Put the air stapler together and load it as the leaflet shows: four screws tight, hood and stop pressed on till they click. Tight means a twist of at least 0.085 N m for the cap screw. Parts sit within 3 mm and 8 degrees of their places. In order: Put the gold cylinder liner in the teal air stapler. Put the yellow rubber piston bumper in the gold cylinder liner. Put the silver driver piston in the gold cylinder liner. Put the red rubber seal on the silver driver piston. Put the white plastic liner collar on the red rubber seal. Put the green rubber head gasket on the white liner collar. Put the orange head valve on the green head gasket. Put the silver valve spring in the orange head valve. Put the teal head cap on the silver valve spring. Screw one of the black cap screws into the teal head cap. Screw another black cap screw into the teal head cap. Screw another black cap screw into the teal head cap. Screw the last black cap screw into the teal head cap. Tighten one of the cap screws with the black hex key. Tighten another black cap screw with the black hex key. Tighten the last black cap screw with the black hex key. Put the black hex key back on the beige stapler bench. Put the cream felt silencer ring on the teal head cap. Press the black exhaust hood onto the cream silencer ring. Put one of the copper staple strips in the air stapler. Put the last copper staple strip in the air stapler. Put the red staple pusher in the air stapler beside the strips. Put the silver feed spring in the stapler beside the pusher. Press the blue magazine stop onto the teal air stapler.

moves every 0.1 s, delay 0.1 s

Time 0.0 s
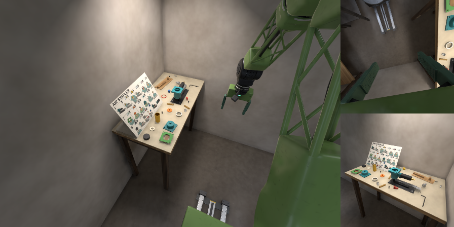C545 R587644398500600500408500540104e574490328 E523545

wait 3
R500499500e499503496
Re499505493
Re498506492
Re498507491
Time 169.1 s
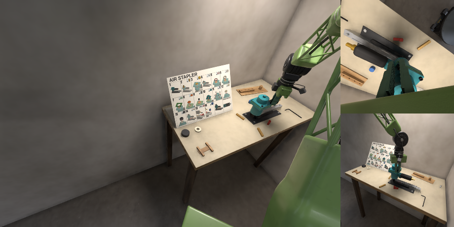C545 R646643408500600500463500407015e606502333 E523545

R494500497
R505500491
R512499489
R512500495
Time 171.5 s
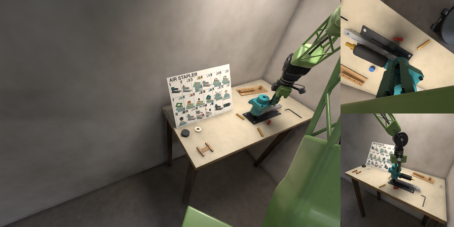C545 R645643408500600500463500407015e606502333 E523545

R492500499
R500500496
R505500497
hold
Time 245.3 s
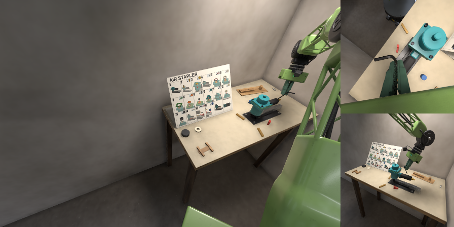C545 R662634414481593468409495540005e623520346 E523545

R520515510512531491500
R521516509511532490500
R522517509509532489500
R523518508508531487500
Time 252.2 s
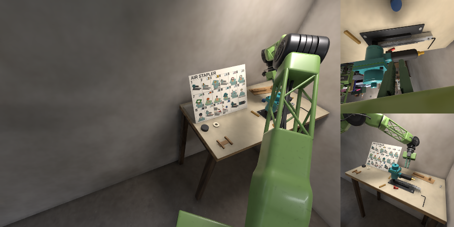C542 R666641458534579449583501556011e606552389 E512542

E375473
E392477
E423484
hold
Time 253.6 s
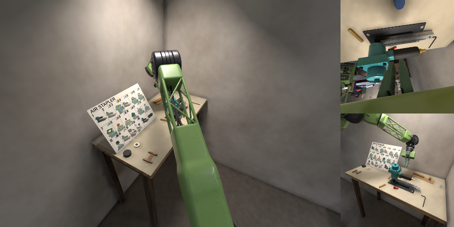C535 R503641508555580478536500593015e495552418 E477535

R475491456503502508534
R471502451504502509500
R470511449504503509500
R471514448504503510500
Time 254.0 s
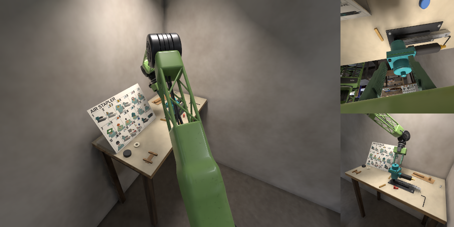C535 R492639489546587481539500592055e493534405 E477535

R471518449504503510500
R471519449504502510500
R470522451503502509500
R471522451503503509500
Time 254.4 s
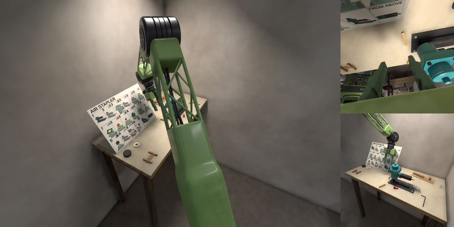C535 R479647467533593485542499591055e491520391 E477535

R472523451504503509500
R472522451504502509500
R471521451504502510500
R471522451504503510500
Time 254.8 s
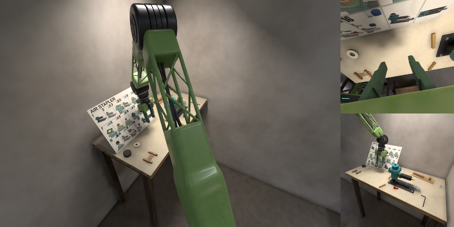C535 R467657446521597490545499589055e487512381 E477535

R472522451504503509500
R472522452504502508500
R472521454504502508500
R475518457504502508500
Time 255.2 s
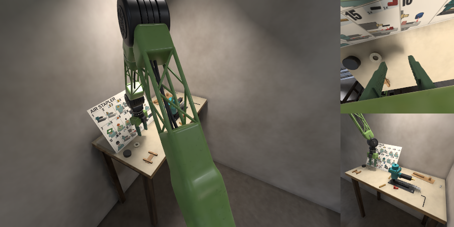C535 R455666425508600496548499588055e481508372 E477535

R482514468503501506500
R488509480502501504500
R494504491
R498501497500500501500
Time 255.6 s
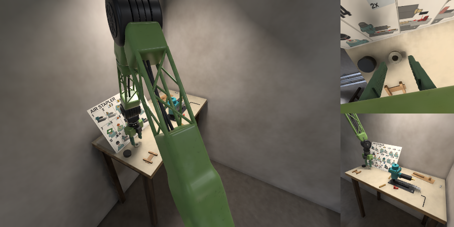C535 R448672413501600501550499586055e476506367 E477535

hold
hold
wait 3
R501501501
hold
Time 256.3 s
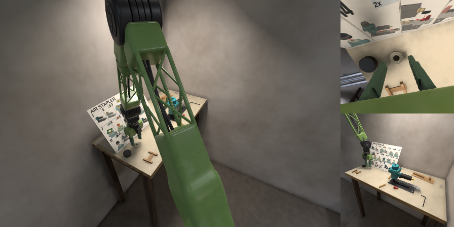C535 R447672413500600501550499587055e475506367 E477535

hold
hold
R500505500500500500492
R499510500
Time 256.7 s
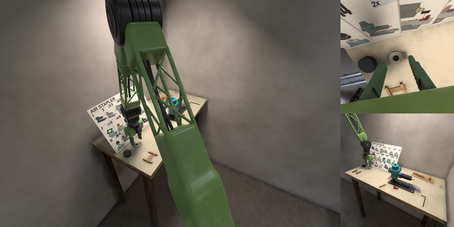C535 R448673414500600501550499587052e475507368 E477535

R499517500
R500519500
R500516501
R500509501
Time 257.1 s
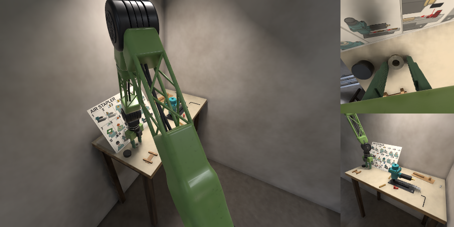C535 R448679413500600501550499587047e473510371 E477535

R500503500
hold
hold
R500503501500500500460
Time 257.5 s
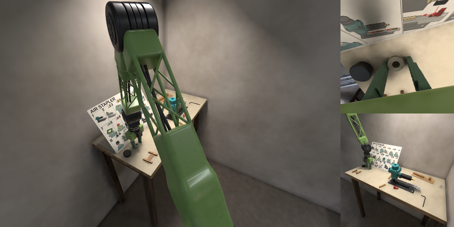C535 R447680414500600500550500587046e472511373 E477535

R500503501500500500460
R500503500501500500460
R499502499501500500461
hold
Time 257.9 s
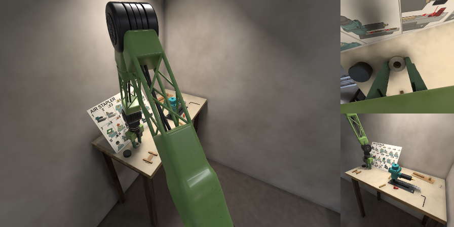C535 R448680414500600501550499587038e472512373 E477535

R500502500
hold
hold
R500497500
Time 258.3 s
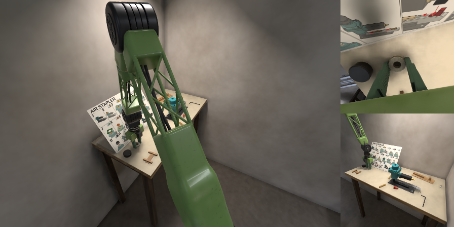C535 R448680414500600501550500587038e472512373 E477535

R501490502
R506481509
R513474517
R522472528
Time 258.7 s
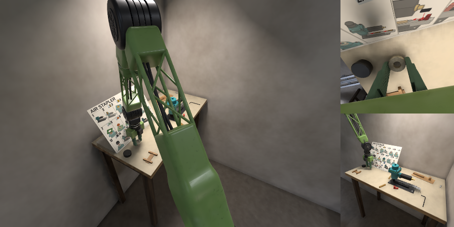C535 R449675416500600501550499587038e475509371 E477535

R529472537
R532473542
R532474543
R532473543
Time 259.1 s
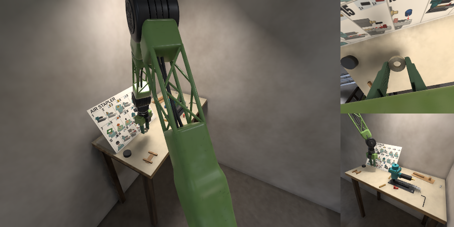C535 R461663432500600501550500587038e487505371 E477535

R533473543
R533473543
R532474543
R532474543
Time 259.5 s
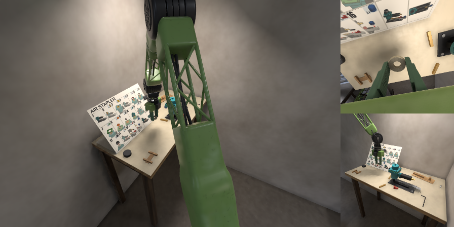C535 R476651450500600500550500587038e499503374 E477535

R533473543
R533473543
R533474543
R533477543
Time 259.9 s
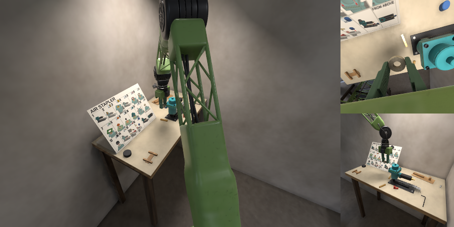C535 R492638471500600501550500587038e511505380 E477535

R532481543
R528490537
R522498529
R513503517
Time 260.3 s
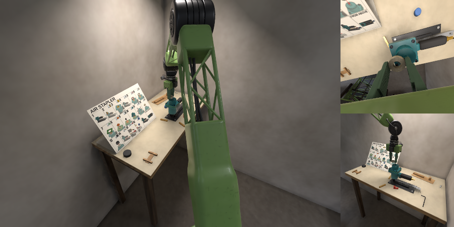C535 R503633485500600500550500587038e516509386 E477535

R505504508
R501502502
hold
R500501500
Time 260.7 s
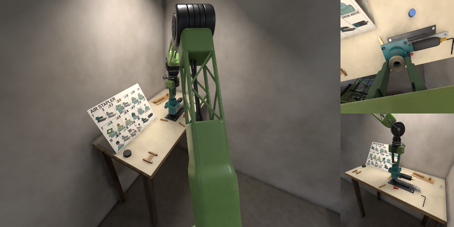C535 R505634488500600501550499587038e518512389 E477535

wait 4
R500502500
R500503500
R500504501
R500504501501500500500
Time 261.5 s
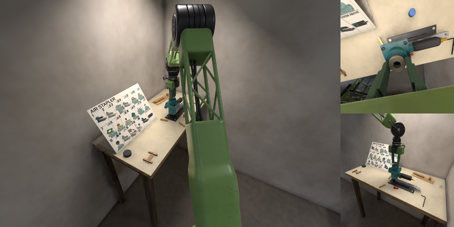C535 R505635488500600501550499587038e518512389 E477535

hold
hold
hold
hold
hold
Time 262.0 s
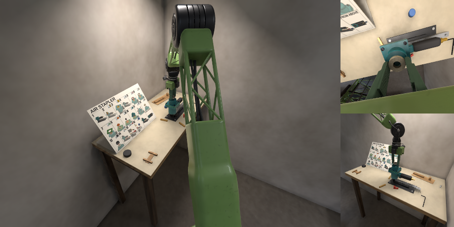C535 R505635489500600502550499587038e518512389 E477535

R500504500
R500505500
R500505500
R500504500
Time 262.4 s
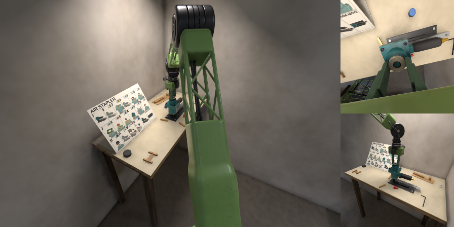C535 R505636489500600502550499587038e518513390 E477535

R500503500
hold
hold
hold
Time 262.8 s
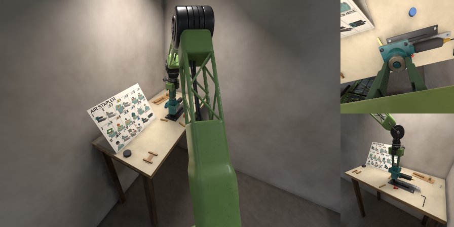C535 R505638488500600502550499587038e517513390 E477535

R500500501500500500515
R500500500500500500507
hold
hold
hold
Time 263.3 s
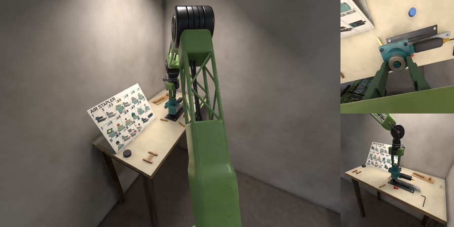C535 R505638488500600502550499587045e517513390 E477535

hold
R499496499
R497490496
R489485485
R481486473500500500519
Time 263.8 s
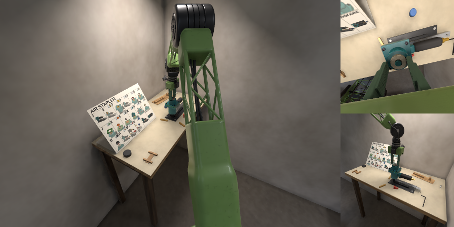C535 R504635487500600502550499587045e517512389 E477535

R472494461
R467506454
R464515451
R464520451499500500500
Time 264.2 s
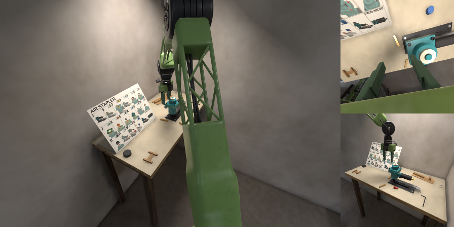C535 R492635470500600502550498587064e512504379 E477535

R465522452
R465523452
R465521451
R465522451
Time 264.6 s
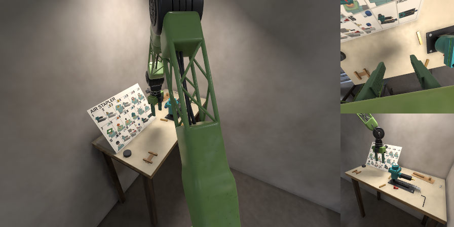C535 R476644449500600502550498587064e503500371 E477535

R465522452
R465523452
R465522452
R465522452
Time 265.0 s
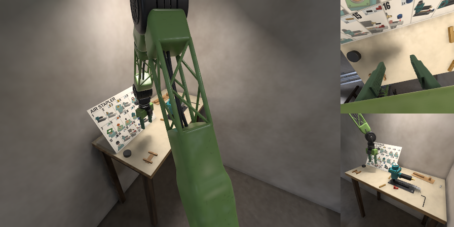C535 R461654429500600502550498587064e492499365 E477535

R465522451
R466522451
R466522453
R469520457
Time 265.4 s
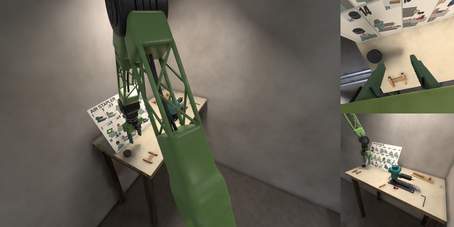C535 R446663408500600502550498587064e479499359 E477535

R476515467
R485509479
R493505490
R498502497499500500500
